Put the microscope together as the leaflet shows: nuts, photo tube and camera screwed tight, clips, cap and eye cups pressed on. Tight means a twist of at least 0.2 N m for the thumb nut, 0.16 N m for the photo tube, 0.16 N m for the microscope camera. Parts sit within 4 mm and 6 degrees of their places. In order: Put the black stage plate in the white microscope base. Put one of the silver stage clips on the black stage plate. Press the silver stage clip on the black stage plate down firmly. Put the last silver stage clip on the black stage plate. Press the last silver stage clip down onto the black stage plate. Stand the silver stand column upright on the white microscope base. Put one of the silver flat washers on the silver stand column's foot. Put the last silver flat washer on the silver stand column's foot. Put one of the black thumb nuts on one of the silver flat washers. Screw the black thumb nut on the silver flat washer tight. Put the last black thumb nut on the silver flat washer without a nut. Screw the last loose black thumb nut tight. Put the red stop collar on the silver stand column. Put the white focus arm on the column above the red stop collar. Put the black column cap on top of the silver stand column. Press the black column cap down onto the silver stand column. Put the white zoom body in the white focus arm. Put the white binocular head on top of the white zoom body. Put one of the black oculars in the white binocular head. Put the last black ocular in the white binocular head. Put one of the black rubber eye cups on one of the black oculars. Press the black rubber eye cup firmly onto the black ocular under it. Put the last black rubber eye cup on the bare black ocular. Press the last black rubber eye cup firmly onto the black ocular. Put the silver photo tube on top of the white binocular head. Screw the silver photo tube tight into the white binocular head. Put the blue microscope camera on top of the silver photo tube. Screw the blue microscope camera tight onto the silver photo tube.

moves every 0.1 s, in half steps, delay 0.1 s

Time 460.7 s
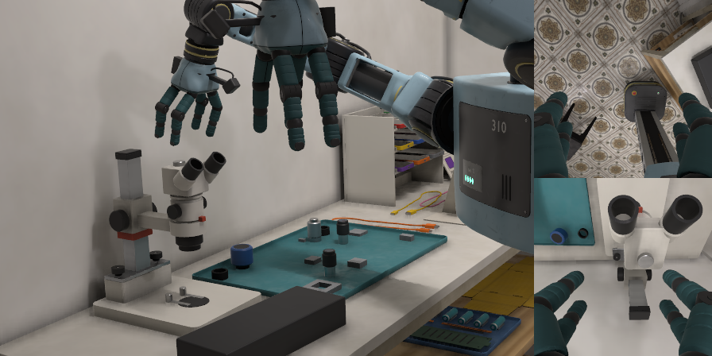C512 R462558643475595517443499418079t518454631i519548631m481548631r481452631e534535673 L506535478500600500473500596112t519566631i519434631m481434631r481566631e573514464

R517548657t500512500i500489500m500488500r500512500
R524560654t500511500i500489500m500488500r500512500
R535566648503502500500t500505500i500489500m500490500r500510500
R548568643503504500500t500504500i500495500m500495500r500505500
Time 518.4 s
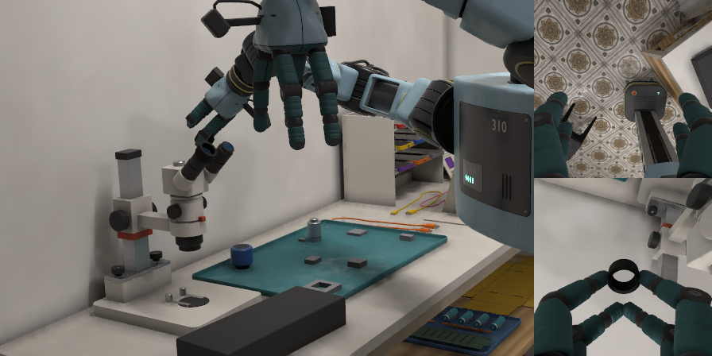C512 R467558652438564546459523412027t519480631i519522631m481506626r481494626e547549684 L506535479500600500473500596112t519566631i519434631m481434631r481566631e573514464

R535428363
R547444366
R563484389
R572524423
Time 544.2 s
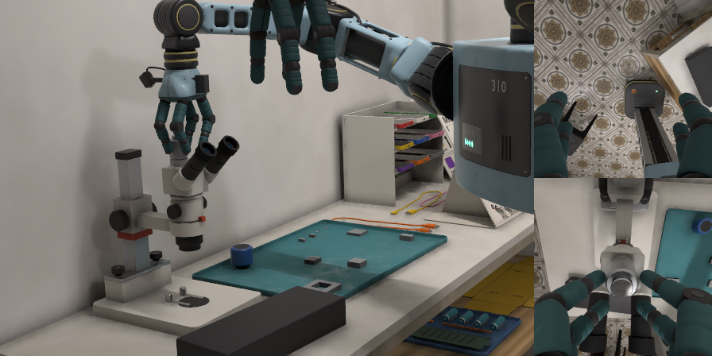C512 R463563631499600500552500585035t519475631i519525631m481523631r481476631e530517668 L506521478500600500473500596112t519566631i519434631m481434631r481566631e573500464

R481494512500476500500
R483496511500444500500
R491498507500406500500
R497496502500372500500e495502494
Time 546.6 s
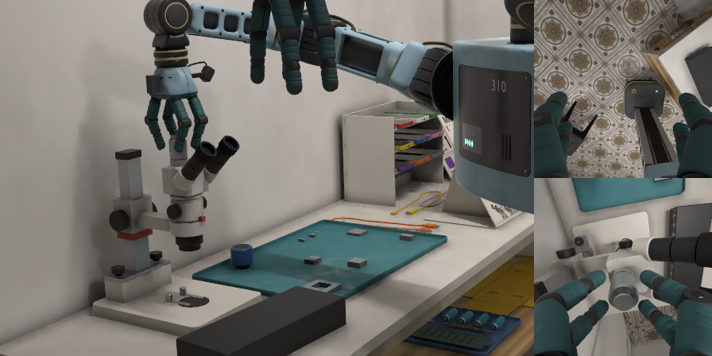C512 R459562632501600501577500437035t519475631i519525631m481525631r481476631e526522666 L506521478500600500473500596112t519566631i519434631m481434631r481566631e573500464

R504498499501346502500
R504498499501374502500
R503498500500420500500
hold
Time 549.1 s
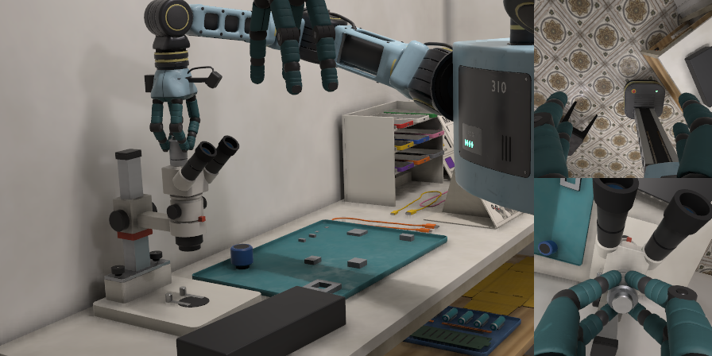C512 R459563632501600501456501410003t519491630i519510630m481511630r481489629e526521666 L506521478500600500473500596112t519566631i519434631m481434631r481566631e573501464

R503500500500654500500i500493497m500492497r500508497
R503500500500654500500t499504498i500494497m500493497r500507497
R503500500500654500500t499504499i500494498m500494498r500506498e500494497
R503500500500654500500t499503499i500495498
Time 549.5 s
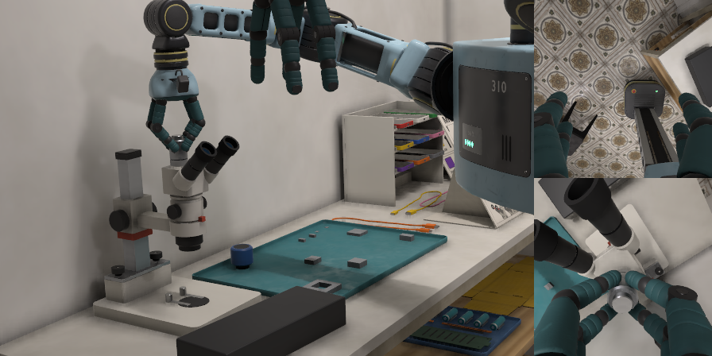C512 R458563632501600500402501478003t519491630i519510630m481511630r481489630e526520666 L506521478500600500473500596112t519566631i519434631m481434631r481566631e573500464

R503500500500652500500
R504500499498652501500m500495498r500505498e502492499
R503500498498652501500t499503499i500496498r500504498
R503500498501654502500t499502499m500496498
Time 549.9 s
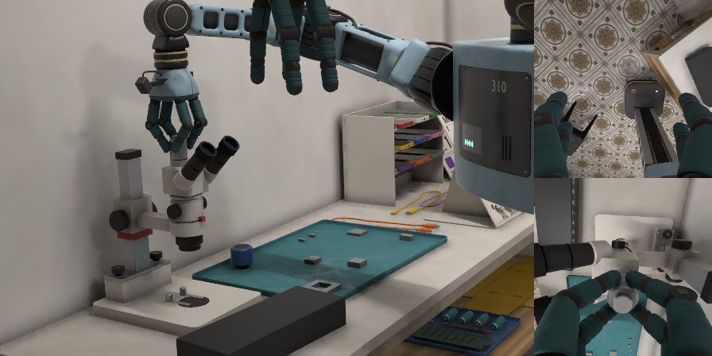C512 R458563633501600499421501561004t519491630i519510630m481512630r481489630e527519666 L506521478500600500473500596112t519566631i519434631m481434631r481566631e573500464

R504500499500654500500i500496499r500503499e500492497
R504500499500654500500r500504499
R503500498500654500500t499504499i500494498m500493498r500506498
R503500498500646500500t499504498i500493497m500492497r500507497e499492496
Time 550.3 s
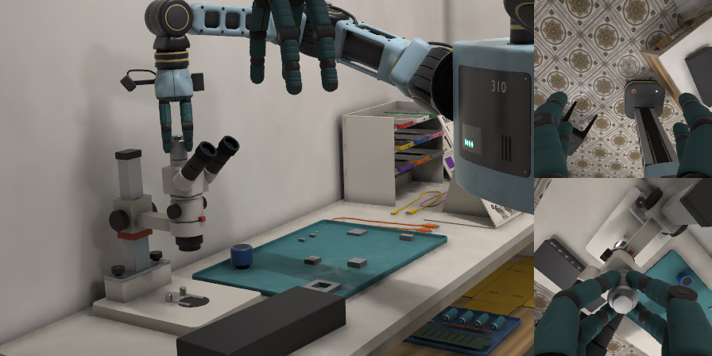C512 R459563633500600499498501600004t519491630i519511630m481512630r481489630e528518666 L506521478500600500473500596112t519566631i519434631m481434631r481566631e573501464

R503500498500604500500t499505498
R503500498500556500500t499504499m500493498r500506498
hold
hold
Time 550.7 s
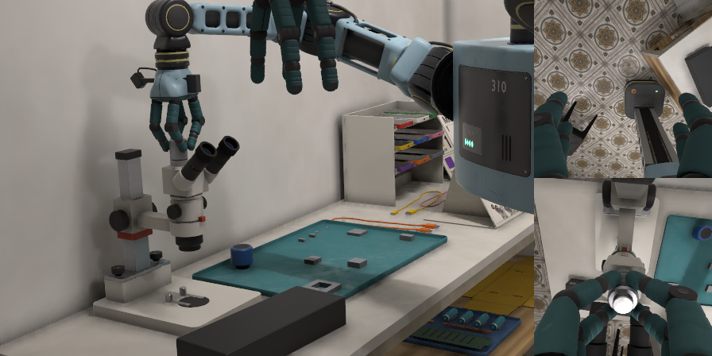C512 R459563633499600499551501586003t519491630i519510630m481512630r481489630e528517666 L506521479500600500473500596112t519566631i519434631m481434631r481566631e573500464

Rt499503499i500495498m500494498r500505498
Rt499502499i500496499m500495498r500503499
Rt499500499i500498499m500497499r500502499
Rt499494500i500504500m500503500r500495500
Rt499487501i500511501m500510501r500489501
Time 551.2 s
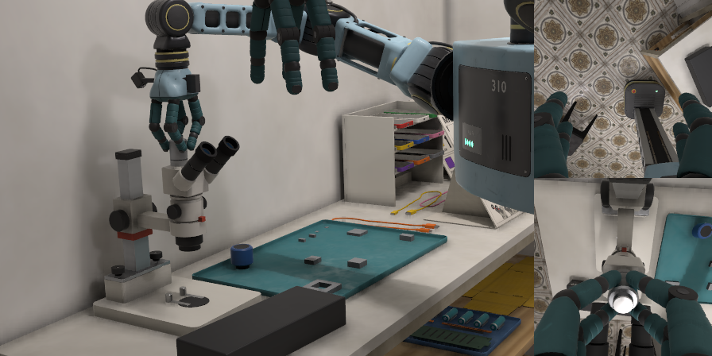C512 R459563633499600499552501585004t519491630i519511630m481512630r481489630e528517666 L506521479500600500473500596112t519566631i519434631m481434631r481566631e573500464

Rt499485501i500514501m500512501r500487501
Rt500489501i500513501m500511501r500489501
R503498500i500507500m500506500
Ri500502500r500497500
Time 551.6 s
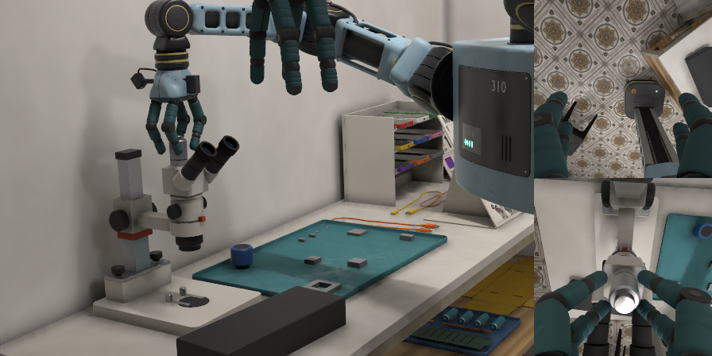C512 R459563632499600499552501585033t518476631i519524631m481524631r481476631e528517666 L506521478500600500473500596112t519566631i519434631m481434631r481566631e573500464

Rr500499500
R503498500501492502500
R506496501503478500500
R507494502503446500500
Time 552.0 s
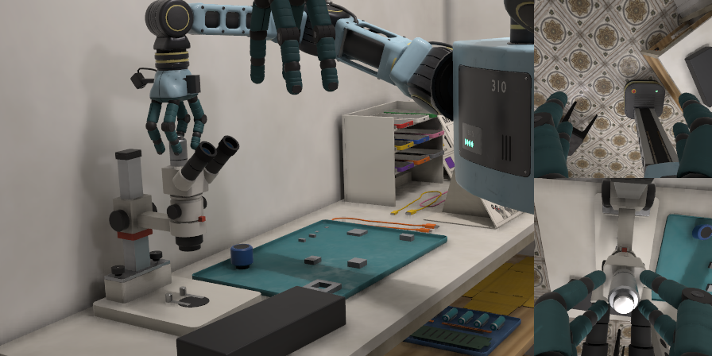C512 R459563633499600500550501587035t519475631i519525631m481525631r481475631e528517666 L506521478500600500473500596112t519566631i519434631m481434631r481566631e573500464

R507496502502406499500
R506498501500374500500e497504500
R504500499500356500500
R504498499500350500500
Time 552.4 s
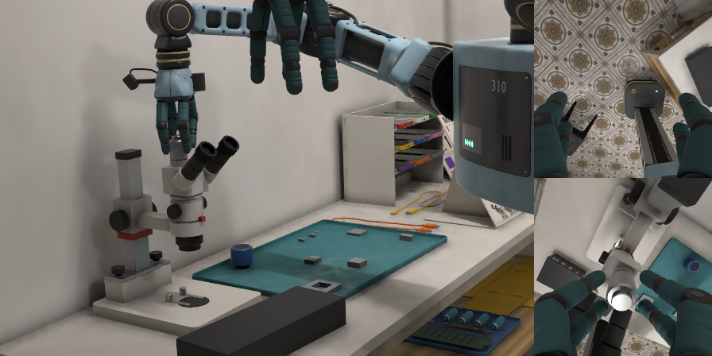C512 R459563633499600500498500600035t519475631i519525631m481525631r481475631e528518666 L506521478500600500473500596112t519566631i519434631m481434631r481566631e573500464

R503498500500348500500e496504498
R503498500500348500500
R502498499500348500500
R502498499500348500500
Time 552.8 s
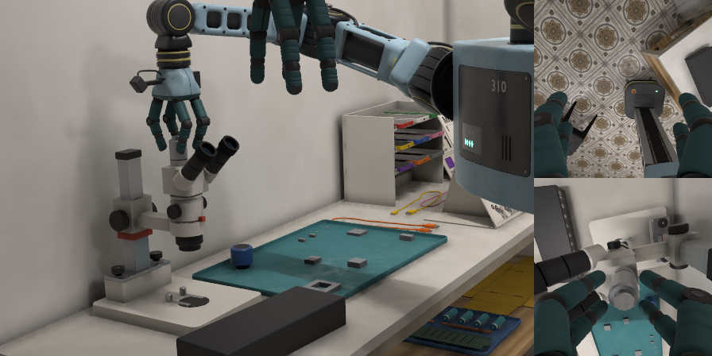C512 R459563633499600500422500563035t519475631i519525631m481525631r481475631e528518667 L506521478500600500473500596112t519566631i519434631m481434631r481566631e573500464

R503500500500348500500e495504497
R503500500500348500500
R503498500500348500500
R503498500500348500500e495502497
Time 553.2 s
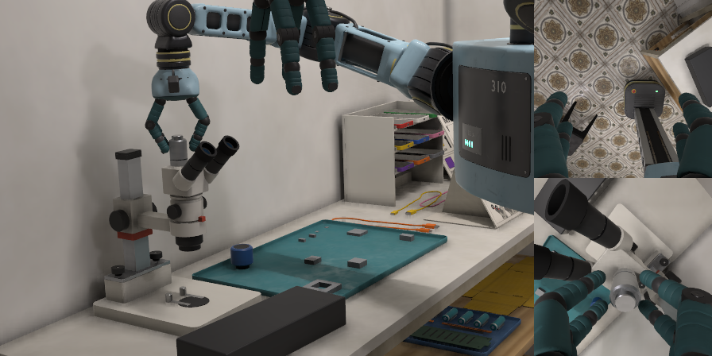C512 R459563633500600499402500480035t519475631i519525631m481525631r481475631e528520667 L506521478500600500473500596112t519566631i519434631m481434631r481566631e573501464

R503498500500348500500
R504498499500348500500
R503498498500348500500
R503500498500348500500e492502493
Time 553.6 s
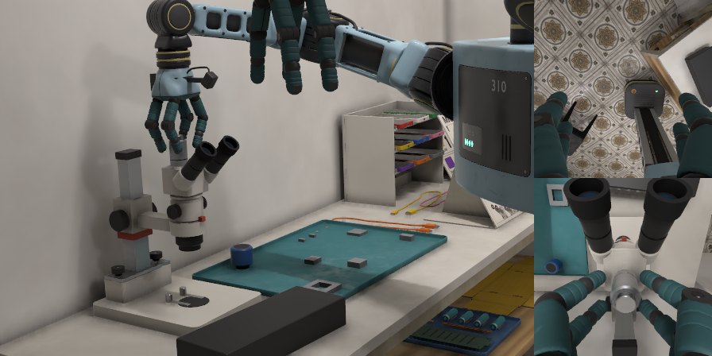C512 R459563632500600499453500412035t519475631i519525631m481525631r481475631e527521667 L506521478500600500473500596112t519566631i519434631m481434631r481566631e573500464

R502500499500348500500
R502498499501348502500
R503498500501348502500e498500497
R503498500501348502500
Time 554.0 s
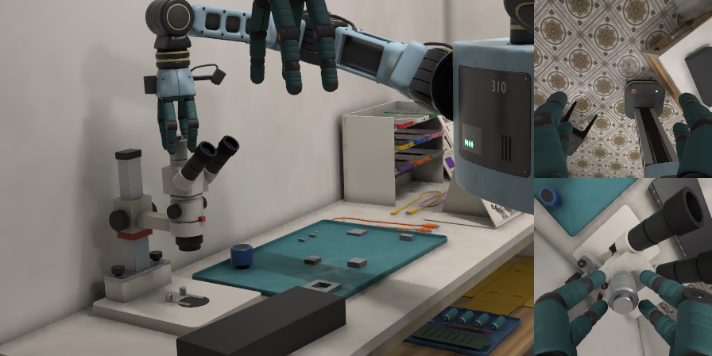C512 R459563632501600500538500407035t519475631i519525631m481525631r481475631e527522667 L506521478500600500473500596112t519566631i519434631m481434631r481566631e573501464

R503498500500348500500
R504498499500348500500
R504498499500348500500e499502498
R504498499500374500500
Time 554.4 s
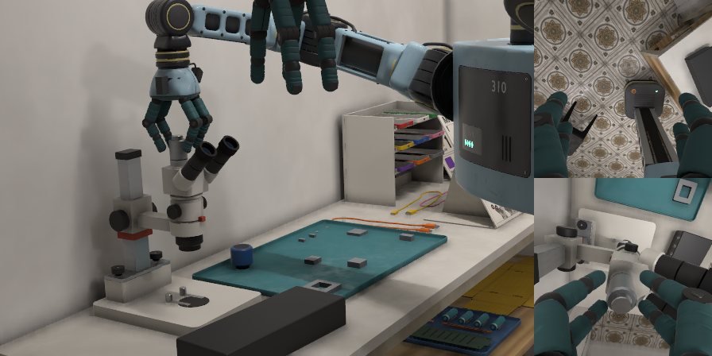C512 R460563633501600500595499470035t519475631i519525631m481525631r481475631e526522667 L506521478500600500473500596112t519566631i519434631m481434631r481566631e573501464

R502498499501422502500
hold
hold
R504498499500498500500
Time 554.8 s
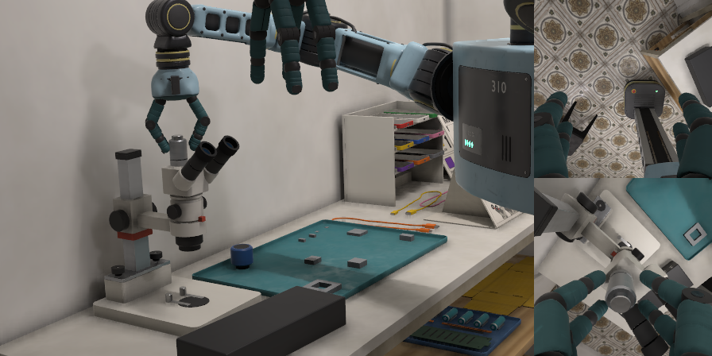C512 R460563633500600501599500514035t519475631i519525631m481525631r481475631e526522667 L506521478500600500473500596112t519566631i519434631m481434631r481566631e573501464

hold
Rt500506500i500494500m500494500r500505500
R502498499500502500500t500512500i500488500m500488500r500511500
R499498498498504501500t500512500i500488500m500488500r500511500
R499498498498508501500t500503499i500496499m500496499r500504499
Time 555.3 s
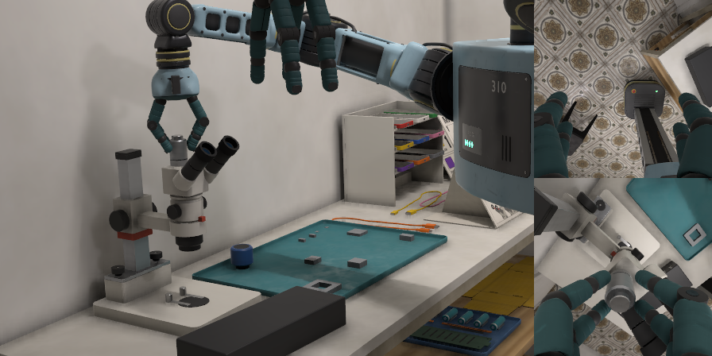C512 R460562633500600501599500514020t519482631i519518631m481518631r481481631e527522667 L506521478500600500473500596112t519566631i519434631m481434631r481566631e573501464

R500498500500512500500t500511495i500483493m500483493r500517493
R503498500500520500500t500513494i500481491m500481491r500520491
R503498500500536500500
R502498499500572500500t500512495i500481491m500479490r500521490
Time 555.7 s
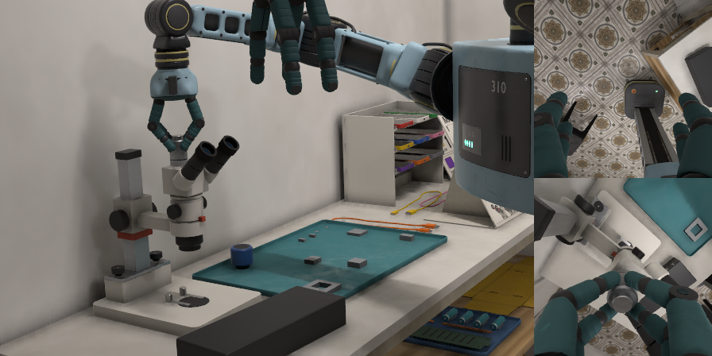C512 R459563633500600500600500506002t519491628i519509628m481511629r481488629e526522667 L506521478500600500473500596112t519566631i519434631m481434631r481566631e573501464

R502498499500610500500t500510496i500483492m500481491r500519491e495494494
R502498499500636500500r500519491
R503498500500646500500t499509496i500483491m500481490r500520490
R503498500500650500500t499510495i500482490e500492497
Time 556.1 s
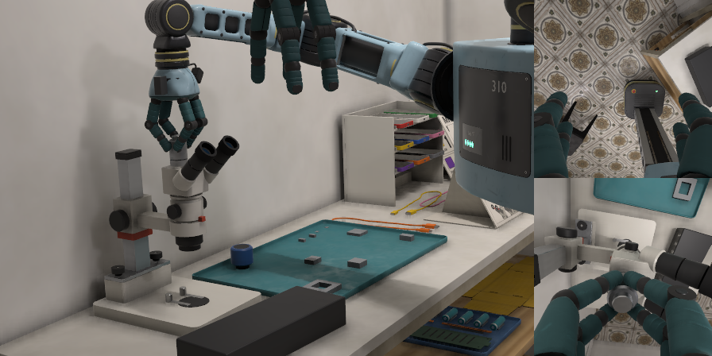C512 R459563632500600500585500448000t520492628i519508629m481510629r481489629e526522666 L506521478500600500473500596112t519566631i519434631m481434631r481566631e573501464

R503498500500652500500
R503498500500652500500t499508496i500485492m500483491r500518491
R503498500500652500500t499507497m500484492r500517492e499492496
R503498500500650500500i500486493r500516493
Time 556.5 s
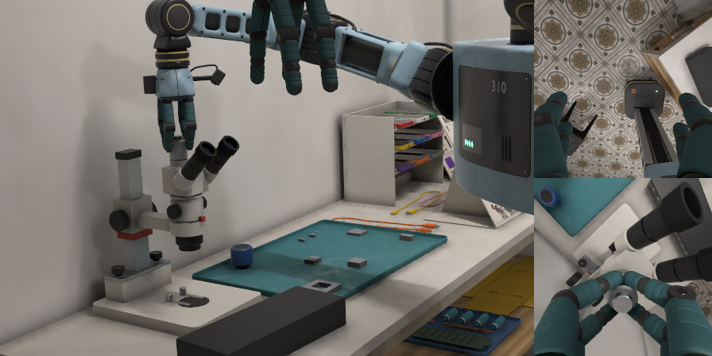C512 R459563632500600500515500401000t520493628i519508629m481510629r481489629e527521667 L506521478500600500473500596112t519566631i519434631m481434631r481566631e573501464

R503498500500650500500t499506497i500487493m500485493
R501498502500652500500r500515493
R503498500500652500500i500488494m500486493e498490494
R503498500500652500500
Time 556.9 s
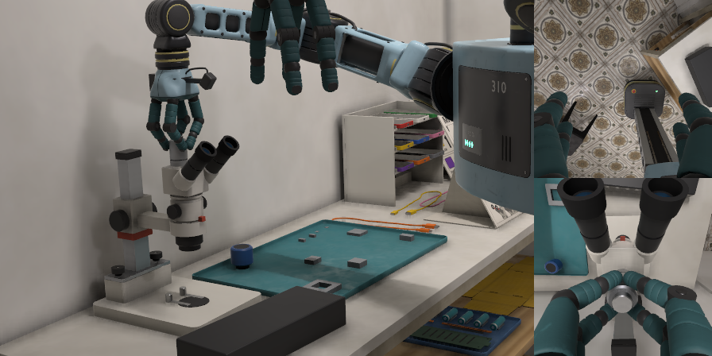C512 R458563632500600500434500425000t520492628i519508629m481510629r481488629e527521666 L506521478500600500473500596112t519566631i519434631m481434631r481566631e573501464

R503498500500650500500
R504498502499650498500e498492494
R504498502498652501500
R504498502498652501500
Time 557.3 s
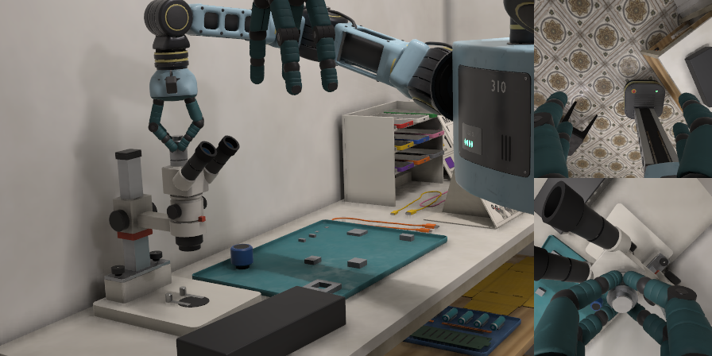C512 R458563633500600500400500502000t520492628i519508629m481510629r481488629e527519666 L506521478500600500473500596112t519566631i519434631m481434631r481566631e573500464

R506500501500652500500e499492496
R504500499500650500500
R504500499500650500500
R504500499500652500500e499492496
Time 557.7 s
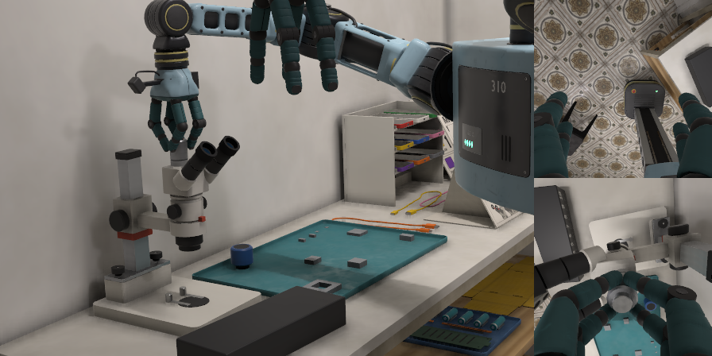C512 R459563633500600500438500578000t520492628i519508629m481510629r481488629e527518666 L506521478500600500473500596112t519566631i519434631m481434631r481566631e573500464

R503500500500652500500
R503500500500652500500
R503500500500642500500e501490494
R503500500500602500500i500487493m500485492
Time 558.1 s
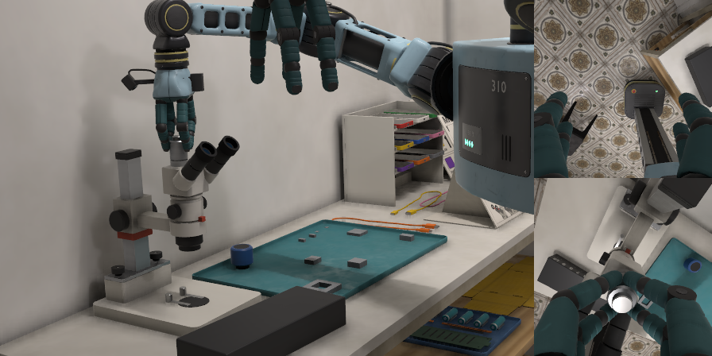C512 R459563633500600500520500598000t520492628i519508629m481510629r481488629e528517666 L506521478500600500473500596112t519566631i519434631m481434631r481566631e573500464

R503498500500556500500
hold
Rt499503499i500493497m500491496r500510496
hold
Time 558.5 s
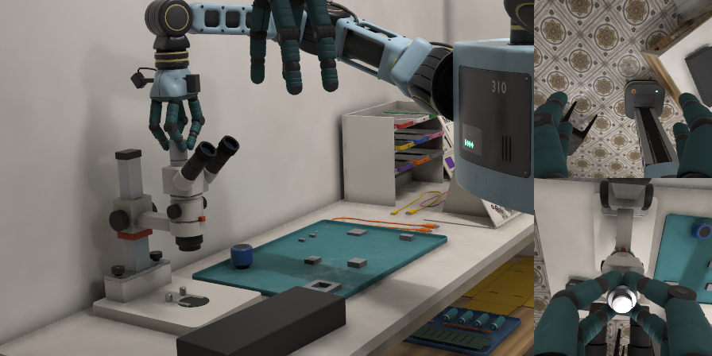C512 R459563633500600500552500586000t520492628i519508628m481510629r481488629e528516665 L506521478500600500473500596112t519566631i519434631m481434631r481566631e573501464

Rr500511496
R503500498t499502499i500494497m500492497r500509496
Rt499495501i500503500m500501500r500500499
Rt499487502i500513502m500511501r500491501
Rt499484502i500516502m500514501r500487501
Rt500486502i500516502m500515502r500487502
R503498500t500494501i500509501m500508501r500493501
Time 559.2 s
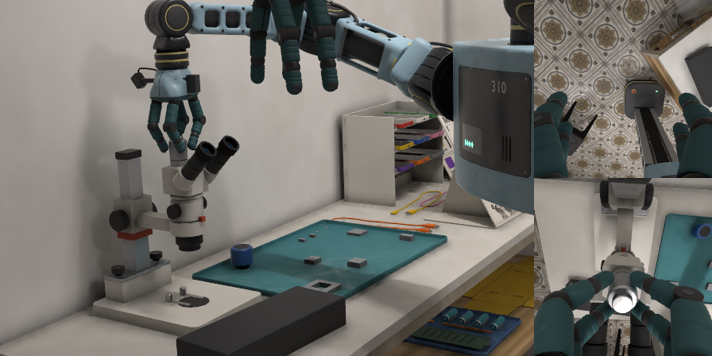C512 R459563633500600500552500586021t519481630i519518630m481518630r481482630e528516665 L506521478500600500473500596112t519566631i519434631m481434631r481566631e573501464

Ri500503500
hold
R502496499501492502500m500499500
R503496498501478502500
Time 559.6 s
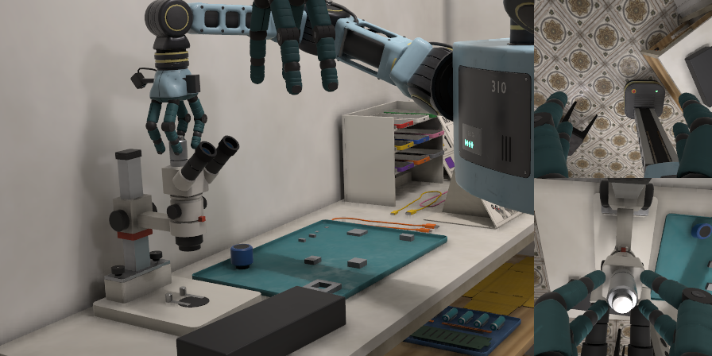C512 R459563633500600500552500586035t519474631i519525631m481525631r481475631e528516665 L506521478500600500473500596112t519566631i519434631m481434631r481566631e573501464

R505496496503446500500
R503498498501406502500
R503498498500374500500
R502498499500358500500e497506500
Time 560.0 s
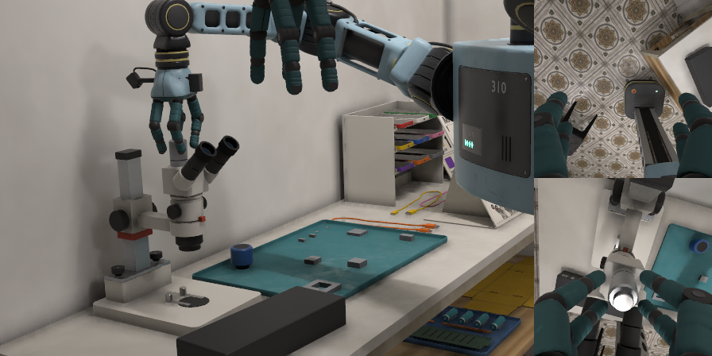C512 R459563633499600501528500596035t519474631i519525631m481525631r481475631e528517666 L506521478500600500473500596112t519566631i519434631m481434631r481566631e573501464

R503498500500352500500m500501500
R503498500500350500500
R503500500500350500500e500504500
R503500500500350500500
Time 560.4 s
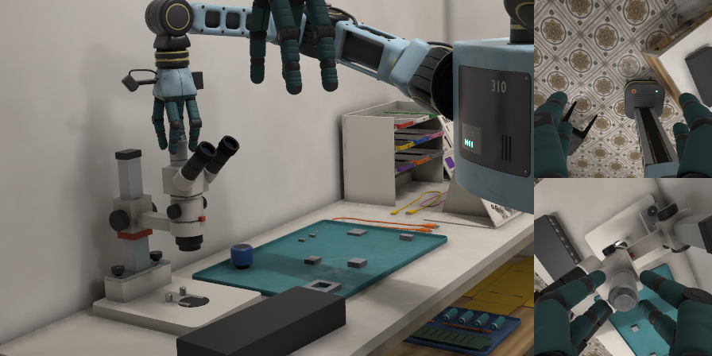C512 R459562633499600500447500585035t519474631i519525631m481525631r481475631e527518666 L506521478500600500473500596112t519566631i519434631m481434631r481566631e573500464

R502498499500350500500
R504498499500348500500
R504498499500348500500e496504498
R503498500500348500500
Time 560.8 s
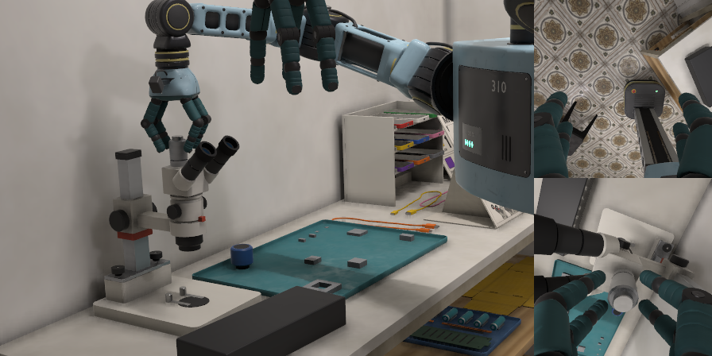C512 R458562632500600499401500515035t519474631i519525631m481525631r481475631e527520666 L506521478500600500473500596112t519566631i519434631m481434631r481566631e573501464

R503498500500350500500
R502498499500350500500e492502493
R502500499500376500500
R502498499500422500500
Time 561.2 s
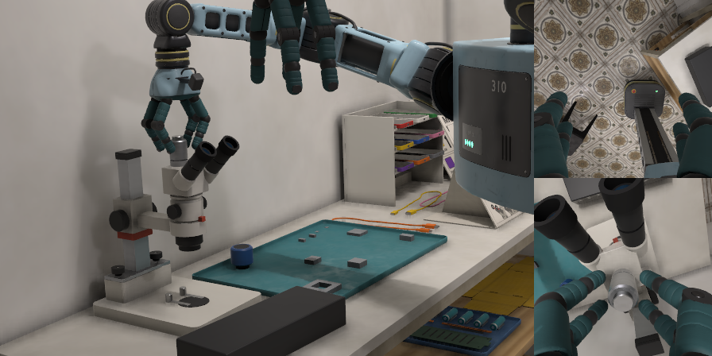C512 R459563632500600499425500434035t519474631i519525631m481525631r481475631e527521666 L506521478500600500473500596112t519566631i519434631m481434631r481566631e573501464

hold
hold
hold
hold
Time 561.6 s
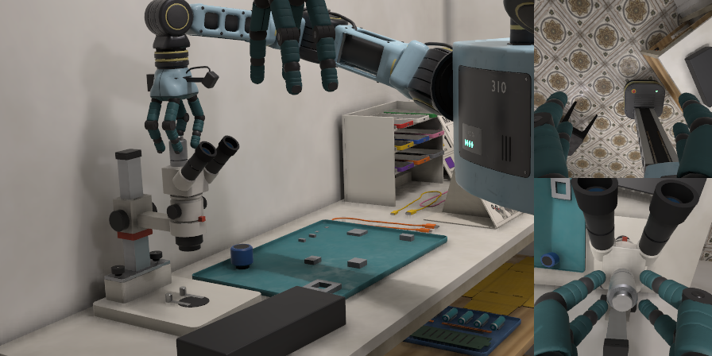C512 R458562632501600499452500412035t519474631i519525631m481525631r481475631e527521666 L506521478500600500473500596112t519566631i519434631m481434631r481566631e573501464

Rt500507500i500495501m500494500r500506500
R503500500503504500500t500513500i500489501m500488500r500512500
R503500500503508500500i500489500m500488500r500512500
R503500500503512500500t500506500i500494500m500495500r500506500
R504498499500520500500t500501499i500498499
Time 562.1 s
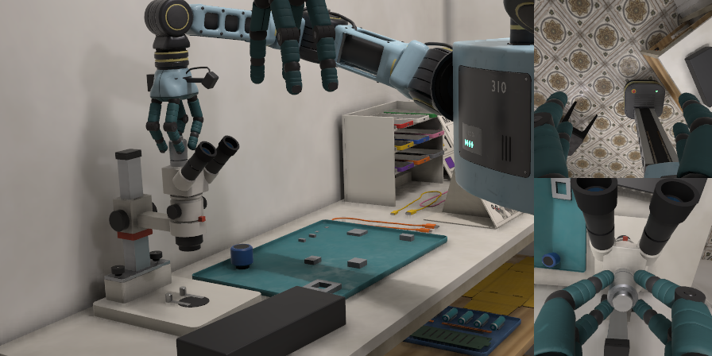C512 R458563632501600500450500413016t519485631i519517632m481517631r481484631e527520666 L506521478500600500473500596112t519566631i519434631m481434631r481566631e573501464

R503498498500536500500t500504498i500494498m500495498r500505498
R503498498500572500500t500506497i500492496m500492496r500508496
R502498499500608500500t500506498i500491497m500491497r500509497e498492494
R503498500500634500500t500507497i500491496m500490496r500510496
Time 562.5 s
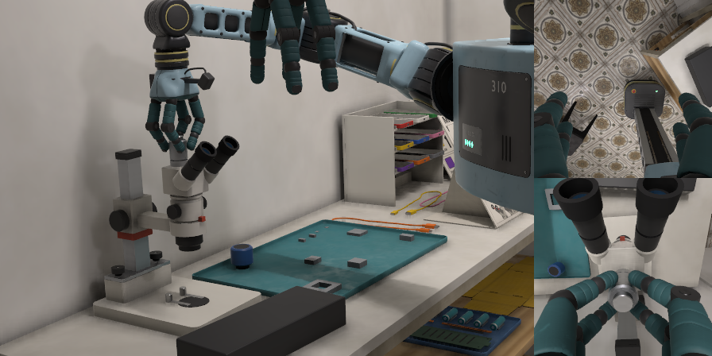C512 R459563632501600500434501425008t519488630i519512630m481513630r481488630e526521666 L506521478500600500473500596112t519566631i519434631m481434631r481566631e573501464

R504498499498644501500t500509497i500488496m500488496r500512495
R504498499500648500500t500510496i500487494m500487494r500514493e500492497
R503498500501650502500t500510496i500485494m500485494r500515493
R503498500500650500500i500485493m500484493r500516493
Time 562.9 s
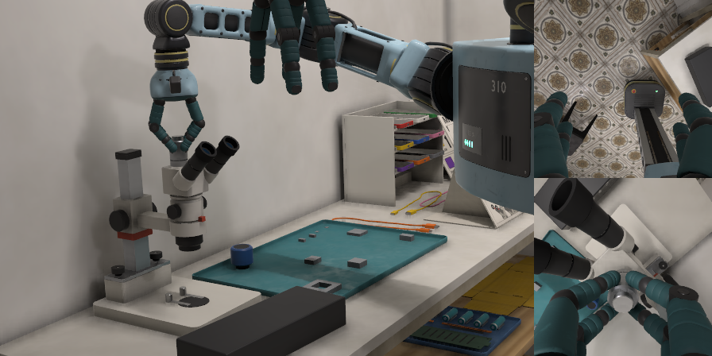C512 R458563632501600499400501494004t519490629i519510629m481511630r481490630e527520666 L506521478500600500473500596112t519566631i519434631m481434631r481566631e573500464

R503498500500650500500t499509496e499494496
R504498499500650500500t499507497i500488495m500487494r500514494
R504500499501650502500t499505498i500490496m500489495r500512495
R504500499501648502500t499504499i500492497m500491497r500510496e499490496
